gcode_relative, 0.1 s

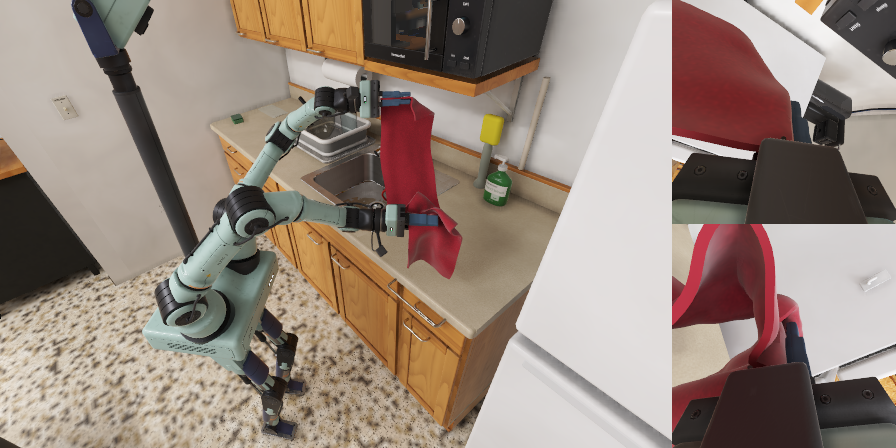R 603 78 1126, 100 -1 -1, 1 -37 93, 7. L 525 292 1381, 100 -5 2, 0 35 94, 8. Camera 510 -637 1706, -18 76 -63, 98 15 -10

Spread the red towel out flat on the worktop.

T1 G91 G1 X7.8 Y4.8 Z-1.2 A-2.4 B0.3 C0.9 S0.0
T2 G91 G1 X-0.9 Y22.5 Z-10.7 A-1.4 B-0.1 C1.3 S0.1
